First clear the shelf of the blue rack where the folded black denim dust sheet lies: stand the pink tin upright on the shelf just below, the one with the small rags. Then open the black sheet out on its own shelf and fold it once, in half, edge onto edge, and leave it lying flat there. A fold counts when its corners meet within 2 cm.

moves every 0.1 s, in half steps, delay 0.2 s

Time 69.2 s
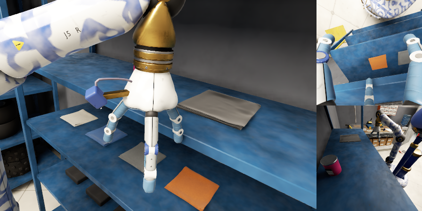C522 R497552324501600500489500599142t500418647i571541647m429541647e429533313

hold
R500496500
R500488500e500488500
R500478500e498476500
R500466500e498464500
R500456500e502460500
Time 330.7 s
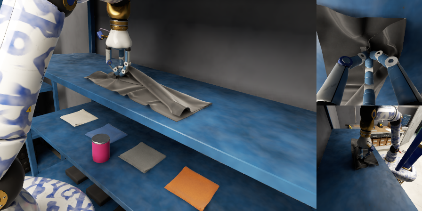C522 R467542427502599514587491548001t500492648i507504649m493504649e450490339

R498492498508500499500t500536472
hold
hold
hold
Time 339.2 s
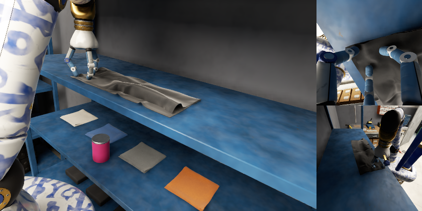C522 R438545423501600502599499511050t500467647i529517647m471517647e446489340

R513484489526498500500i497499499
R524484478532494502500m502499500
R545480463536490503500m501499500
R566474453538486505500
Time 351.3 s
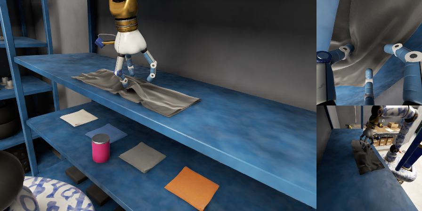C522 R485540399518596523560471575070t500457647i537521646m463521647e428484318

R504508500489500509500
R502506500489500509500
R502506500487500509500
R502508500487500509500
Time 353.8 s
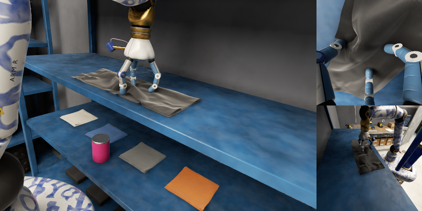C522 R487546398501600500563499578082t500439647i537522646m463522646e447486327

R497480514489500509500
R495482516489500507500
R492492521494500506500
R492504523
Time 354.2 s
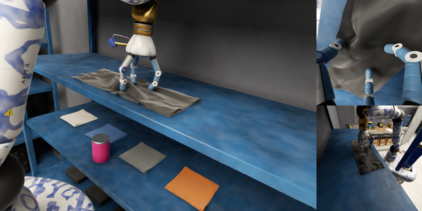C522 R486543400496600494562507578082t500439647i537522646m463522647e453489333

R489512513
R488516495500500500500
R485510483
R482504477
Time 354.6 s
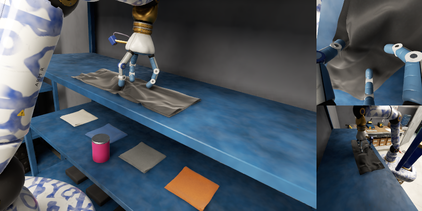C522 R485544403494599492562510578082t500439647i537522646m463522647e455490335

R478500474
R478498474
R480498474
R482500477
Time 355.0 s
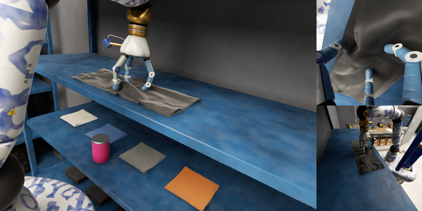C522 R480545398494600492562510578082t500439647i537522646m463522647e448487330

R489500485
hold
hold
hold
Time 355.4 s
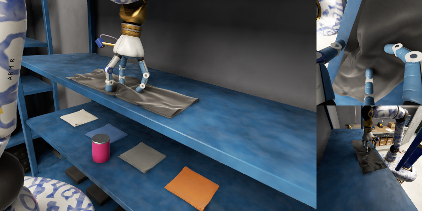C522 R477545394494600492562510578082t500439647i537522646m463522647e445486327

hold
R498494500504496496500t500508500i509505500m492505500
R498490500511494493500t500503500i514507500m487508500
R498488498515492493500t500496500i517509500m484509500
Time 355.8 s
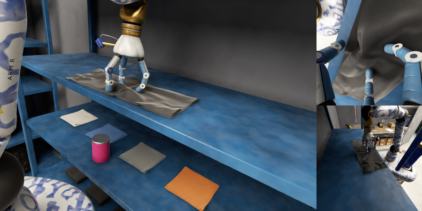C522 R477545394494600492562510578083t500439647i537522646m462522647e444486327

R500490498515494493500t500493500
R500492498515494493500
R498492498517494491500
R498492498517494491500
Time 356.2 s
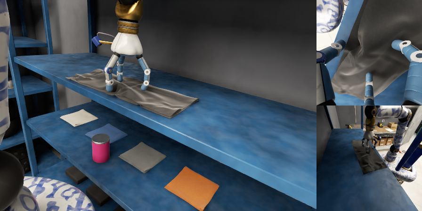C522 R477543395499600502558499581108t500437647i554531647m447531647e437484322

R498492500515496491500
R500492500515496493500
R500490498515494491500
R498492498515492491500
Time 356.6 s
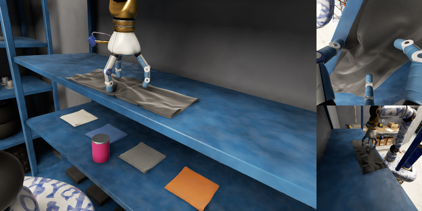C522 R477542395505599514555486583110t500437647i555531647m446531647e429484318

R498494498513488491500
R496494500507476490500
R496496500501464488500
R496498500499458486500
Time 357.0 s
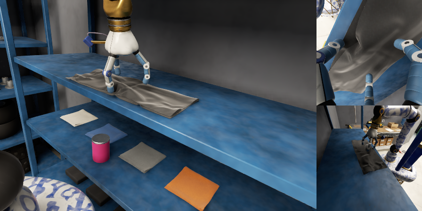C522 R477541395509597523549476584110t500437647i555531647m446531647e424484315

R496498500499456486500
R494496500499454484500
R494498500499454484500
R494498500499454486500
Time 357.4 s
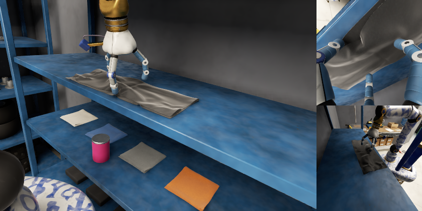C522 R476540395511596526520472594110t500437647i555531647m446531647e421484313

R496498500499454486500
R496498500499454486500
R496498500499458488500
R496500500495466492500
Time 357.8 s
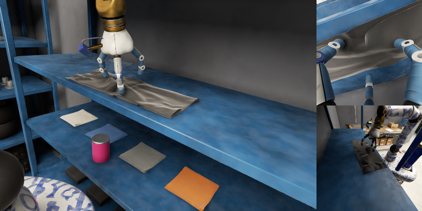C522 R475539395512595530480473594110t500437647i555531647m446531647e419484311

R500502502490478497500
R500506502488488501500
R502506502486494503500
R500508500484494505500
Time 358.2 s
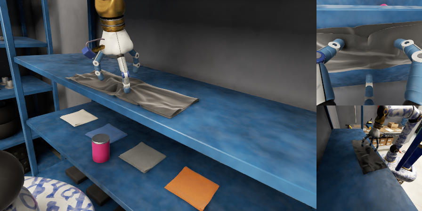C522 R474540395510595528459478588110t500437647i555531647m446531647e422484312

R502508502483496507500
R502508502483496507500
R500508502482496505500
R500508502482494505500
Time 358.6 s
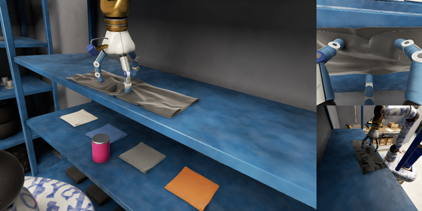C522 R475541395506598517456487589110t500437647i555531647m446531647e429484317

R502508502484496505500
R502512500488496505500
R498514500490498505500
R498516500492500503500
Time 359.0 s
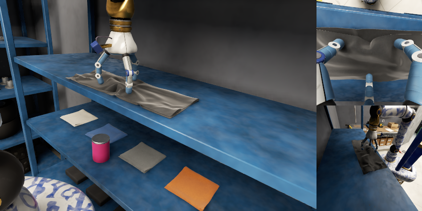C522 R475543395502600505453497588110t500437647i555531647m446531647e435484321

R500518502
R500514500
hold
Rm499501500
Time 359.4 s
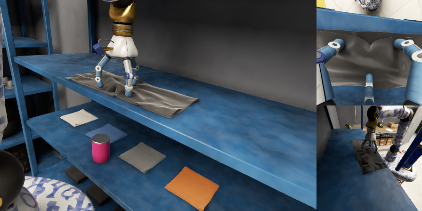C522 R474547395500600500453500588110t500436647i555531646m446531647e437484323

hold
Rt500493500i507504500
Rt500492500
Rt500492500
Rt500493500i506504500
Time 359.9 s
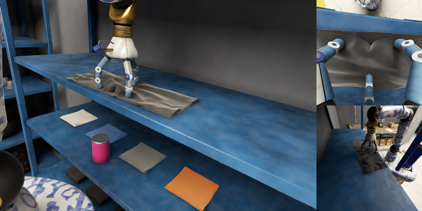C522 R474547395500600501453500588114t500434647i557533647m445532647e437484323

Ri506504500
Ri505503500
hold
hold
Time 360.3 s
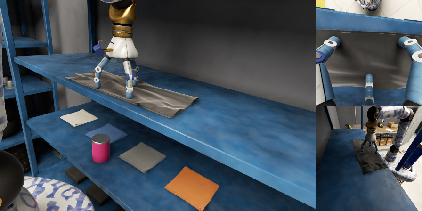C522 R474547395500600500453500588124t500426647i563537647m445532647e437484323

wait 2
R509504511500502500500
R518504521500506500500
R524504526500506500500
R524504524500506500500m499500500
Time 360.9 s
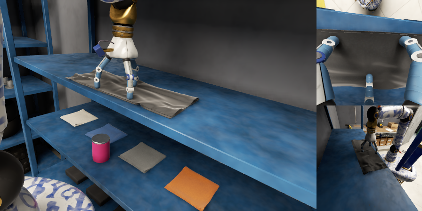C522 R475547396500600501454500589125t500426647i565537647m446532647e439485325

R515504515
hold
hold
hold
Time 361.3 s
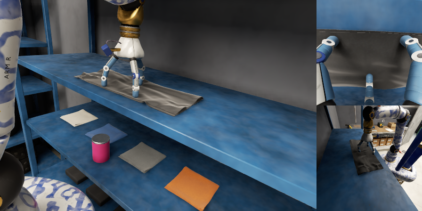C522 R479547400500600501457500590126t500425647i565537647m446532647e443486328

R500488500502500498500
R498476500508500495500
R494474504517498489500
R483480511521494486500
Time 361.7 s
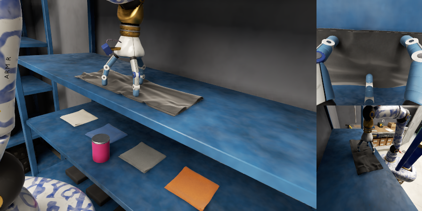C522 R479544400502600503457498590127t500425647i566538647m445532647e441485326

R462488529515484487500
R444492548507472489500
R435496559503468488500
R433496559503468488500
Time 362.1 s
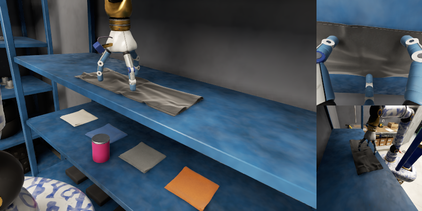C522 R472541406510598514446493584127t500425647i566538647m445532647e435484323

R433496557505468490500
R437496555505468492500
R448498546502474494500
R461498533502482494500
